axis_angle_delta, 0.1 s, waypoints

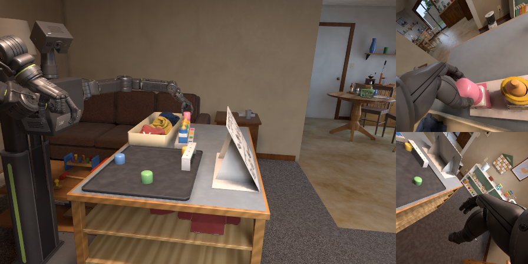R 384 -472 333, 0 0 -100, 96 29 0, 56, tips 13 5 105, 20 74 105, 5 74 105, -9 34 55, -18 33 50. L 582 600 138, 4 -6 -100, -84 -54 0, 41, tips 13 -12 105, 21 -64 105, 6 -65 105, -8 -36 47, -18 -35 43. Base. Camera 839 -1154 521, -10 96 -27, 99 11 4

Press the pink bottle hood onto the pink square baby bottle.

right position: 0.0 -0.1 0.0; rotation: 0.86 0.15 0.48 0.3; gripper: 5.6; thumb: -0.1 -0.1 0.0; index: 0.0 0.0 0.0; ring: 0.0 0.0 0.0; little: 0.1 0.0 -0.1
left position: 0.1 -0.1 -0.4; rotation: 0.86 0.51 0.00 3.7; gripper: 2.7; thumb: 0.2 -2.6 -0.6; index: -0.2 1.2 -0.2; middle: 0.0 1.3 -0.3; ring: 0.0 0.2 0.2; little: 0.1 0.1 0.1
base: 0.0 0.1 0.0
